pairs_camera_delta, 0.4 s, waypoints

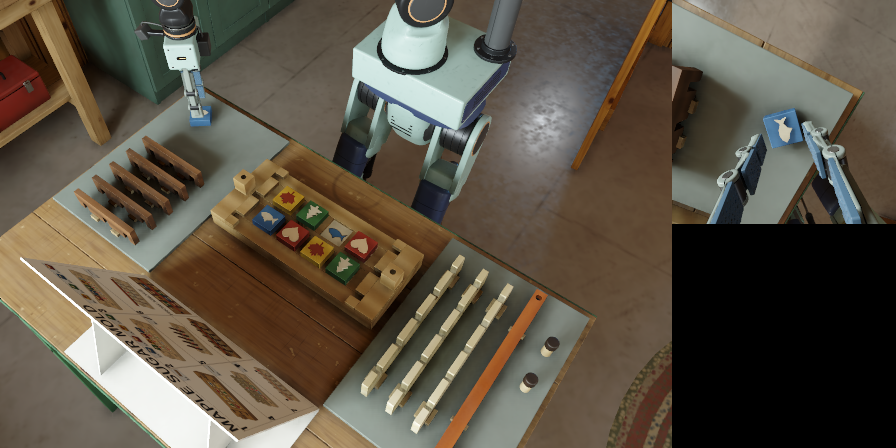R -305 -275 1319, -1 57 82, -6 -82 57, 50. Base. Camera 999, 1 -57 -82

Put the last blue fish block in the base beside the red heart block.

position x=+0 y=+10 z=+14 rotation rx=+0.0 ry=-0.1 rz=+0.0 grip=+9 | base forward=+0 left=+0 turn_left=+0.0
